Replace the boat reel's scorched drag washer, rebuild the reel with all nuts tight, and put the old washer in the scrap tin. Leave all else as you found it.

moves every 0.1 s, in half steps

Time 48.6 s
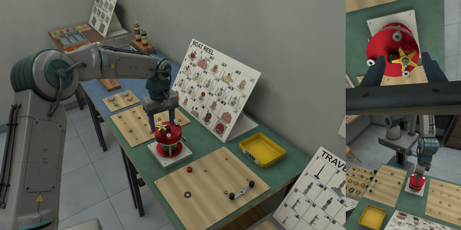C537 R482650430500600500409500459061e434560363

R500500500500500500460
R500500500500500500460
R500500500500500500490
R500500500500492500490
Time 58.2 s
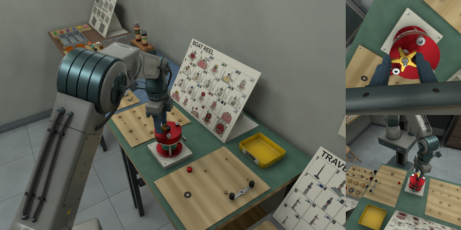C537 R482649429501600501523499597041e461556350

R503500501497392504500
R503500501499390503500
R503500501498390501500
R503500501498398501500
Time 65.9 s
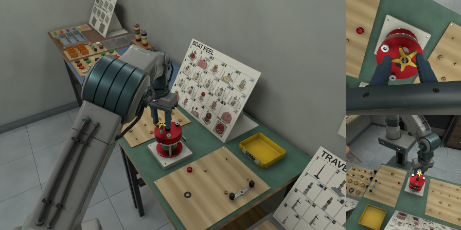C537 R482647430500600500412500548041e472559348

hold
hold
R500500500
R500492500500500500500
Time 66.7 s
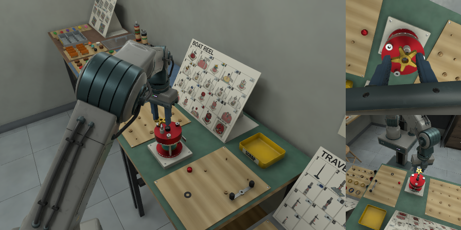C537 R483641427500600500420499560041e470556345

R508494452499590498500
R511512444500606500500
R511526439500614500500e468468475
R511540439498614501500e470476483
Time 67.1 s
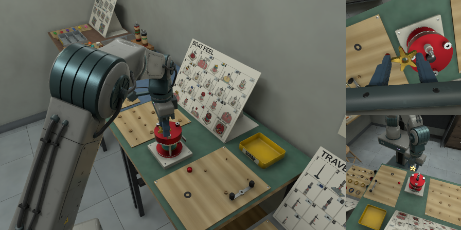C537 R485644416500600500482499598041e465550339

R509554440497614499500
R511566439497614499500
R511572439499616498500
R511572444499610498500
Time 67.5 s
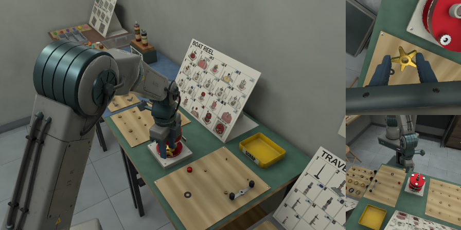C537 R487658404500600500559500581041e461547338

R509568449499598498500
R508562461500576500500
R505556473500552500500
R504552485500530500500
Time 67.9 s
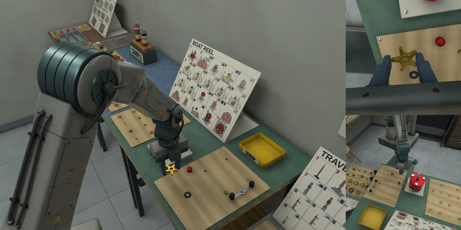C537 R489670397500600500590500543041e461549341

R501552493
R501548497
R500540500
R498530501
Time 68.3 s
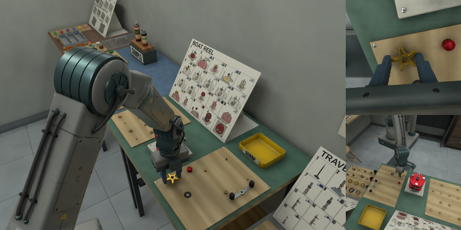C537 R489679396499600500591500541041e464553345

R498520501
R499512498
hold
hold
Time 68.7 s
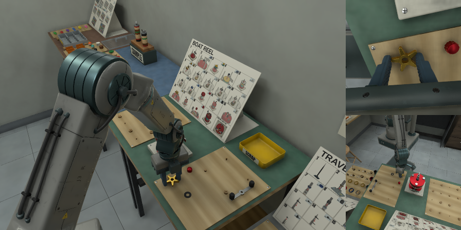C537 R489681396500600500591500541041e464554347

R500500500500502500516
hold
hold
R500498500
hold
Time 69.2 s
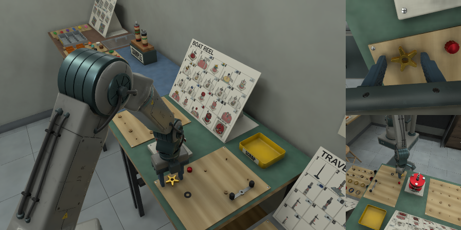C537 R489681396500600500592500540057e464554347

hold
R500496500
R500486500
R500472500
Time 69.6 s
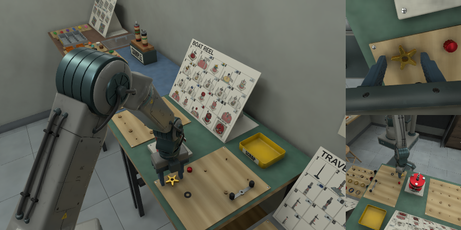C537 R489680396500600500592500540057e464554346

R500460500
R501450502
R500440509500510500500
R496430520500526500500
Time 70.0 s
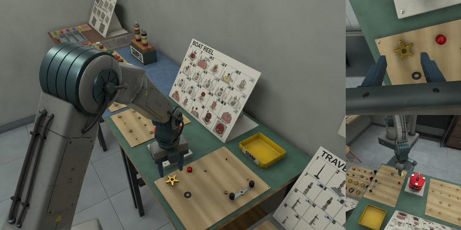C537 R489669397500600500593500536057e461549341

R492420535500544500500
R489412547497558499500
R489410556497570499500e458490509
R487414561500576500500e461498516
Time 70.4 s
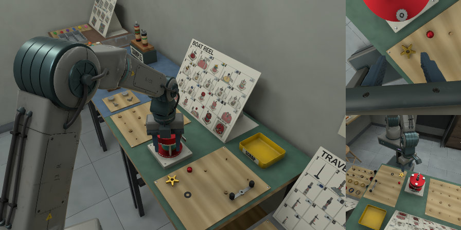C537 R486651407500600500600500494057e453546340

R486426569500584500500
R486440573500590500500
R486462573500588500500
R486480564499578498500
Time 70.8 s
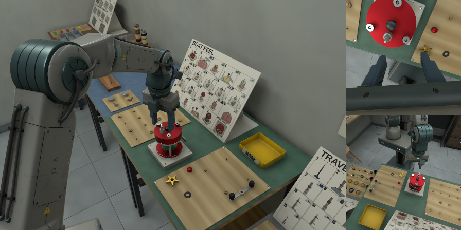C537 R483640422500600500578500438057e448548347

R489494552499564498500
R493502541500550500500
R495514527500536500500
R497520517500522500500
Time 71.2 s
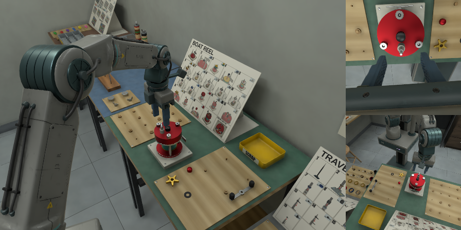C537 R482641429500600499554500416057e446553354

R497524508502510499500
R501522502
R501518497
R500512500500500500500
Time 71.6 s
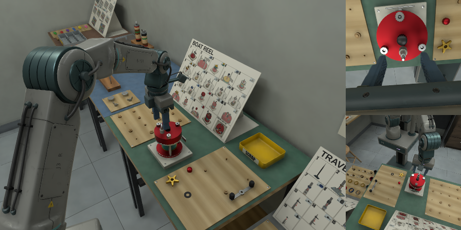C537 R482645430500600500552500414057e446555356

R500508500
R500502500
hold
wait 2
R500518500500500500470
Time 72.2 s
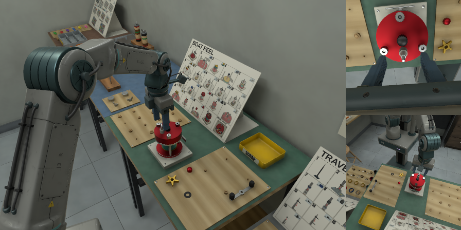C537 R482646430500600500551500414057e446555356

R499536498
R499540498
R499530498
R500514500
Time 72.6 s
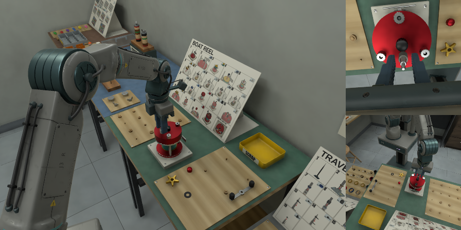C537 R482652430500600500551500414027e447557358

hold
R500500500
hold
R500500500500500500484
hold
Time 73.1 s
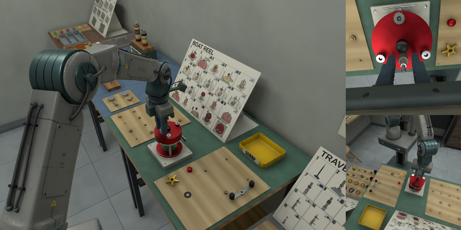C537 R482653430500600500551500414025e447557358

hold
hold
R500498500
R500492500
R502482499
